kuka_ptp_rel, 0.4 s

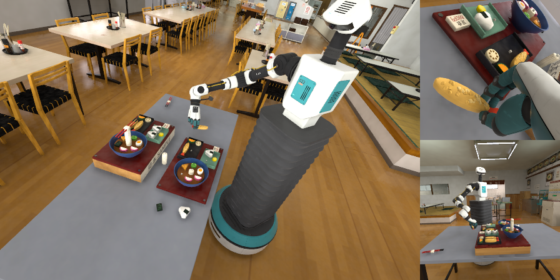R joints -7 53 86 89 -70 -77, 326 -436 826, -2 0 -100, 42 91 -1, 9, tips 14 34 124, 23 58 126, 6 58 125, -10 41 57, -21 40 52. Torso joints 439. Base. Camera 888 451 1602, -48 -60 -64, -85 50 17

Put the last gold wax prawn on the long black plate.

PTP_REL {A1 2.44, A2 0.74, A3 0.61, A4 0.18, A5 -11.95, A6 -9.93}
GRIP(0.0)
SET_ring({ring_x -0.9, ring_y 1.3, ring_z -1.1})
SET_little({little_x -0.4, little_y 1.2, little_z -1.7})
